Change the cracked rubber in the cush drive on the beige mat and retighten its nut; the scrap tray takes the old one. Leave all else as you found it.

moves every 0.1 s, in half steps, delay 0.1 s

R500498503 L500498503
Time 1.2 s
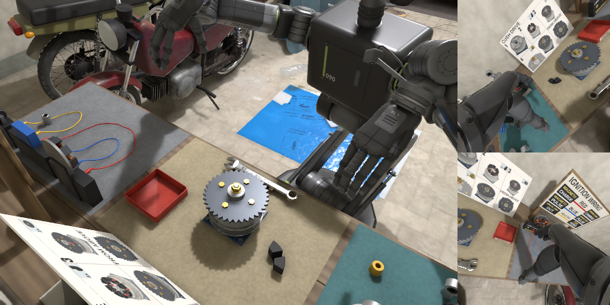C545 R475595429500600500422500437096t515488623i521606624m504606625r487607622l472604602e481595506 L563617360500600501577500563096t515512623i521394624m504394625r487393622l472396602e633622348

R499506501 L499506501
R497524500e496510507 L497522500e499522496
R497542500501500499500e490522510 L499540499501500499500e498536490
R499548501e487534504 L500546500e493544485
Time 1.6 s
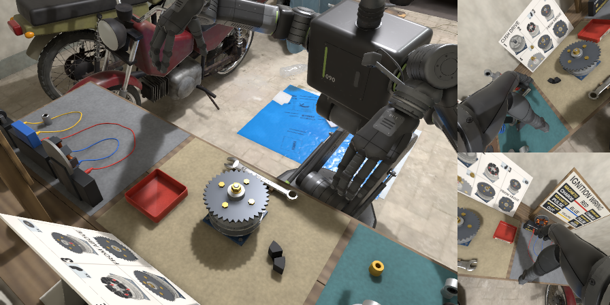C545 R475600429500600501422500437096t515488623i521606624m504606625r487607622l472604602e480598507 L563622360500600501577499563096t515512623i521394624m504394625r487393622l472396602e633625347

R501532501e489530500 L501532501500500500500e494534486
R506508506499500501500 L506510506
R509492508 L507494507
R507490507 L504492507499500501500
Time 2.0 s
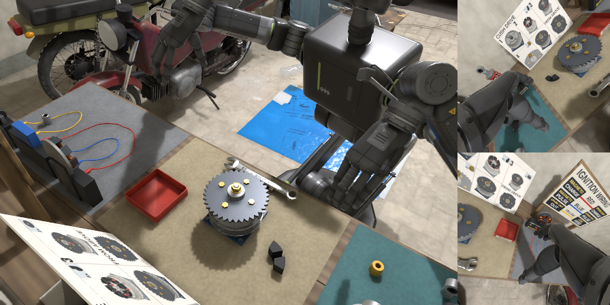C545 R475604429500600500422500437096t515488623i521606624m504606625r487607622l472604602e479601508 L563626360500600501577500563096t515512623i521394624m504394625r487393622l472396602e632629346

L501500504
R497502500500500500500
hold
B501498503
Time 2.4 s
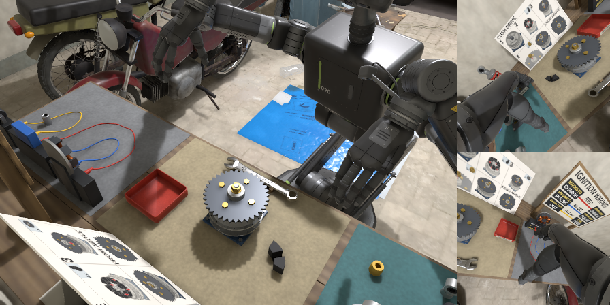C545 R475604429500600500422500437096t515488623i521606624m504606625r487607622l472604602e479601508 L563626360500600501577500563096t515512623i521394624m504394625r487393622l472396602e632630346

R503498503 B503488513
B507473528
B512458543
B515448553
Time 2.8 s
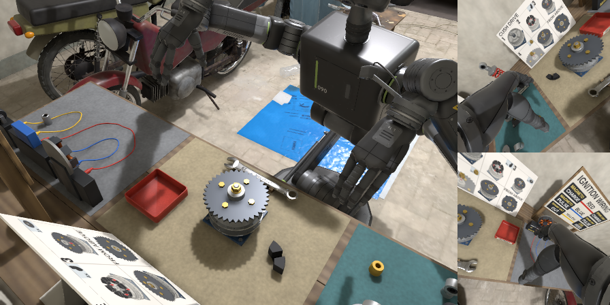C545 R472603425499600500427500432096t515488623i521606624m504606625r487607622l472604602e469601505 L565626363499600501573500569096t515512623i521394624m504394625r487393622l472396602e633629353

B516444558
B515448554
B513456547
B509469533
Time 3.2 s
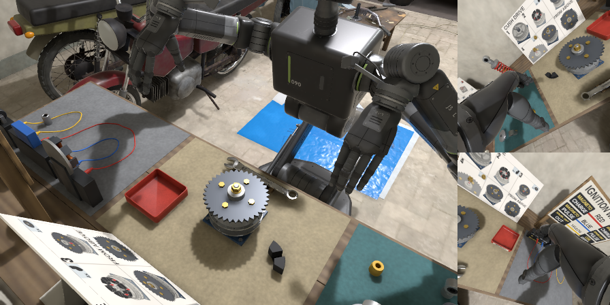C545 R462604418500600500438500421096t515488623i521606624m504606625r487607622l472604602e449601495 L563626371500600500561500579096t515512623i521394624m504394625r487393622l472396602e635630372

B504485517
hold
hold
hold
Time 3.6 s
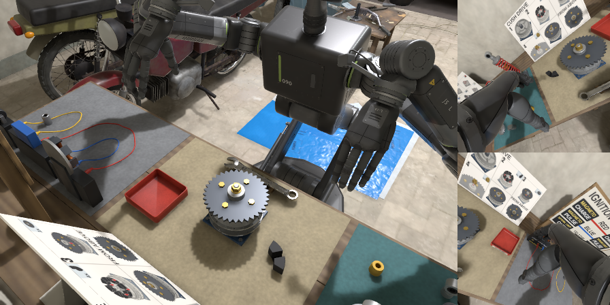C545 R462603416500600500441500419096t515488623i521606624m504606625r487607622l472604602e445601493 L565626371499600501559500581096t515512623i521394624m504394625r487393622l472396602e635630375

hold
hold
hold
hold
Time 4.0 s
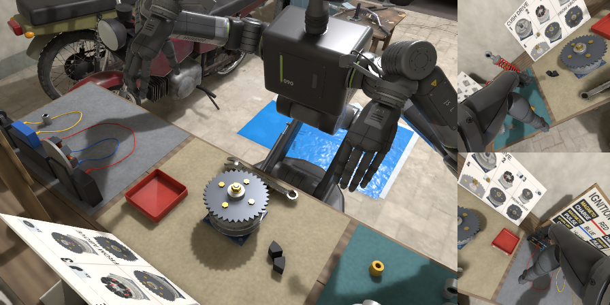C545 R461604416500600500441500419096t515488623i521606624m504606625r487607622l472604602e445601493 L564626372500600501559500581096t515512623i521394624m504394625r487393622l472396602e635630375

hold
hold
R503500501499500498500
R506502499497500495500
R513504495495498491500e498504504
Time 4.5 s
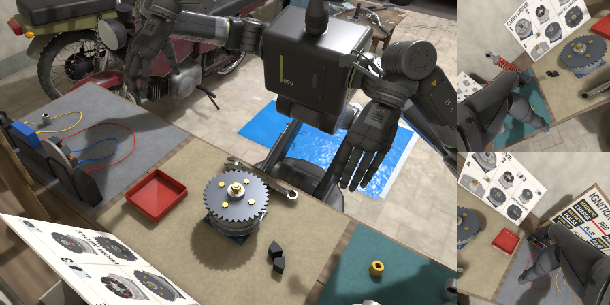C545 R462604416500600500441500419096t515488623i521606624m504606625r487607622l472604602e445601493 L564626372500600501559500581096t515512623i521394624m504394625r487393622l472396602e635629375

R520504490492498486500e497502507
R526506489489498481500e495506508
R533510485487498475500e493510509
R541508483487496470500e494508510
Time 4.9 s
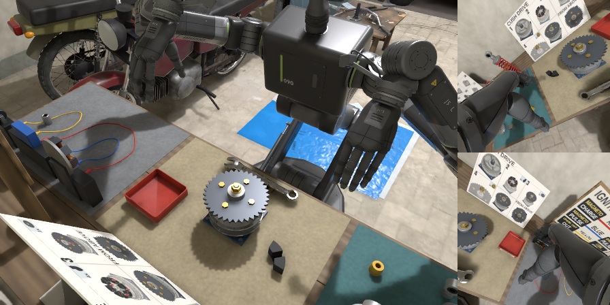C545 R466605413511599494442501419096t515488623i521606624m504606625r487607622l472604602e444602494 L564626372500600501559500581096t515512623i521394624m504394625r487393622l472396602e635630375

R548506483486496464500e494508510
R558504484483498456500e492512514
R563506485485500448500e490516515
R568498485486502441500e491514517
